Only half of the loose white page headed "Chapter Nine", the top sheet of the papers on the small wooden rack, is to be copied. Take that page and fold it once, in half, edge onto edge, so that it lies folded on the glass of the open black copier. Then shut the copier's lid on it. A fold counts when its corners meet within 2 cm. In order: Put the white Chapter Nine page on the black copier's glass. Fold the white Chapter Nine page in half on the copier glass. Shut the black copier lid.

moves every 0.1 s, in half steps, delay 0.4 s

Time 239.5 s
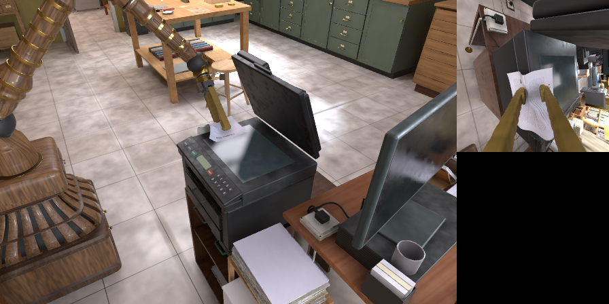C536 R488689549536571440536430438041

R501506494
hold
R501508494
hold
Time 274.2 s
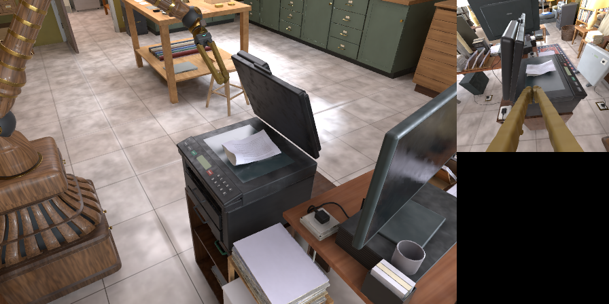C536 R488641570542563434415501448000

R500496500
R506482503504500503500
R514462504512498504500
R521440507518496504500
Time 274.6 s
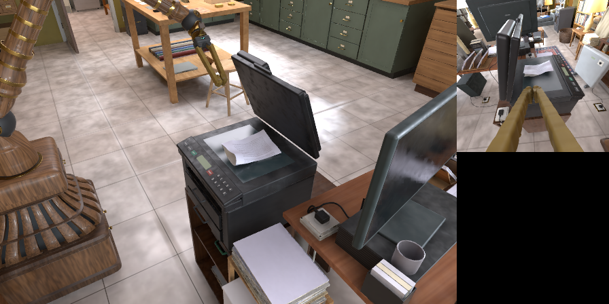C536 R486642569541562433414500449000

R527424510522494505500
R529414512524492505500
R527418510524494505500
R521436507520496505500
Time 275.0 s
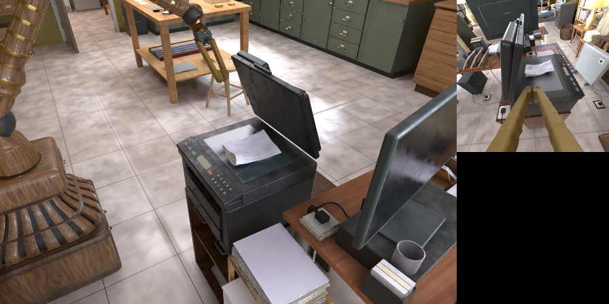C536 R488636570540566436415501448000

R516458504512496504500
R508480501
hold
hold
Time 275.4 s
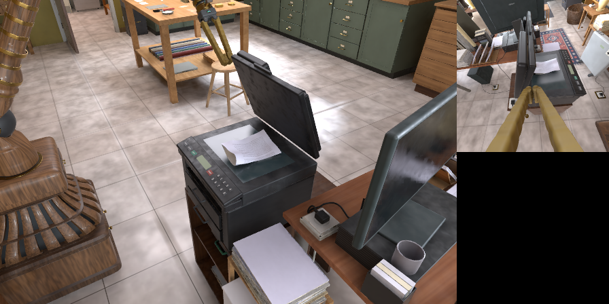C536 R494619572539578450417507445000

hold
R517496508508498501500
R538490519514496504500
R559484526520496505500
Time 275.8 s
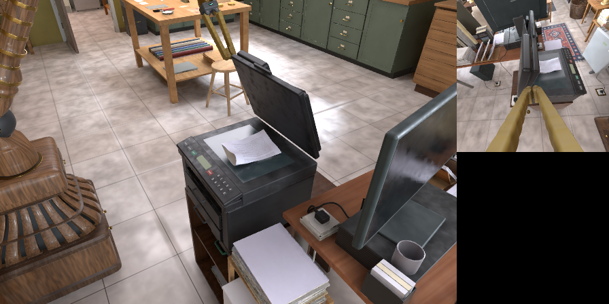C536 R496615572539580454417508444000

R573478528526494505500
R575478514529492508500
R568480491529492506500
R556484459531492506500
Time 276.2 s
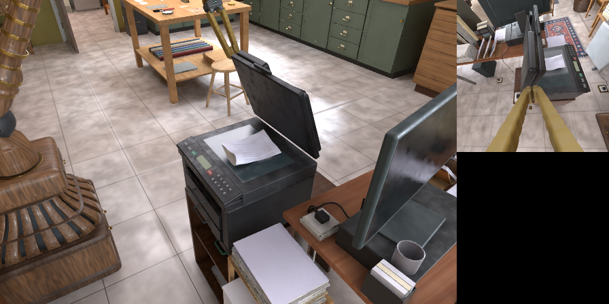C536 R502613576538583460418510444000

R547486434531492506500
R543490421529492506500
R541492419527492506500
R541498419527492506500
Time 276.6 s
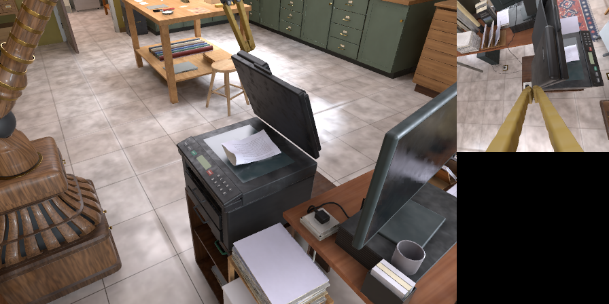C536 R517609576534592480420517443000

R541502423526494505500
R532500442518496502500
R519502462512498502500
R509500481506498501500
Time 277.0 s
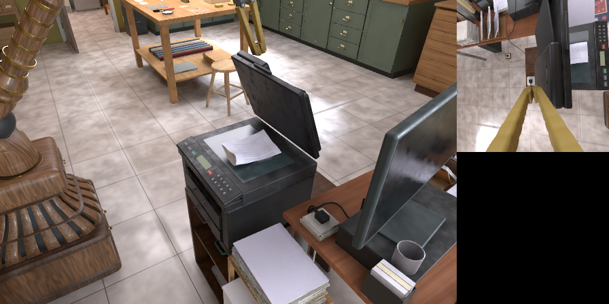C536 R526607559529596503422526443000

hold
hold
hold
R494502497
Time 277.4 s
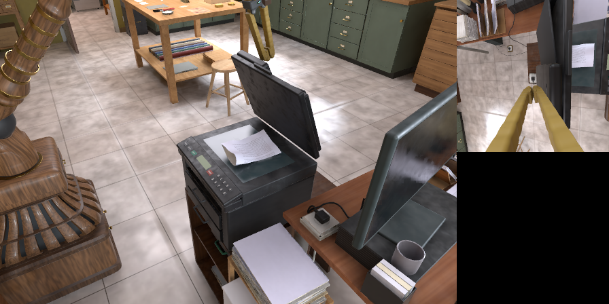C536 R532608547526595516423531444000

R487504492
R478508487
R468512482
R459512474
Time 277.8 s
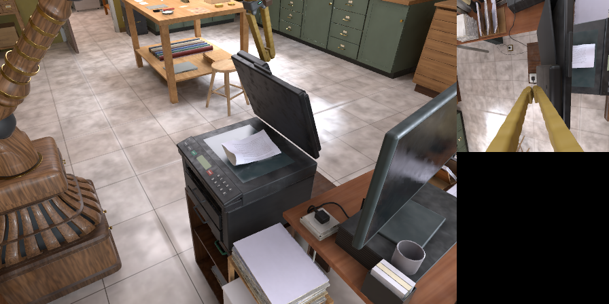C536 R532607547526595516423531444000

R448512467
R439518462
R431522459
R427532456
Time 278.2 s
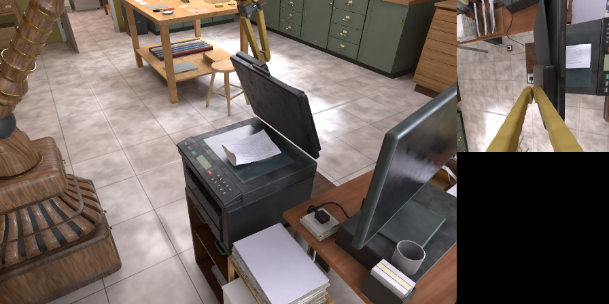C536 R527610544527595516423531444000

R425538454
R427546456
R431550461
R437554461
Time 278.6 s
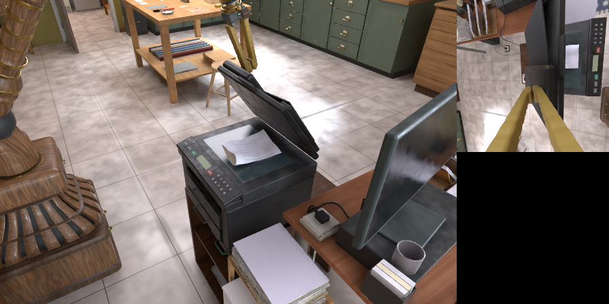C536 R513614536527595517423532444000

R442556464
R448560469
R451564471
R457564474
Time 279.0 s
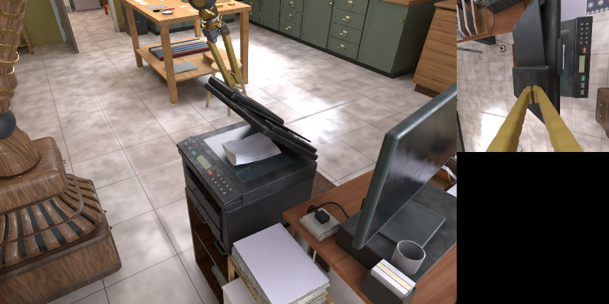C536 R498625527528595517424532444000

R461564477
R464566479
R470564482
R476558487
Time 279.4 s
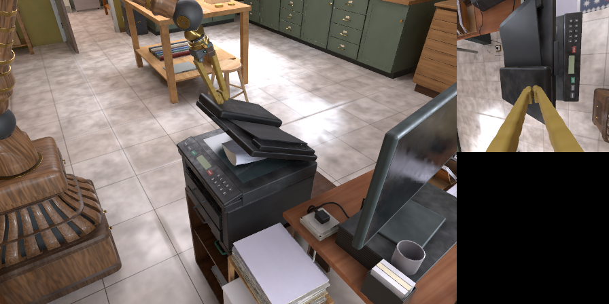C536 R487639520527595517423532444000

R481550489
R487540492
R491534495
R492528497
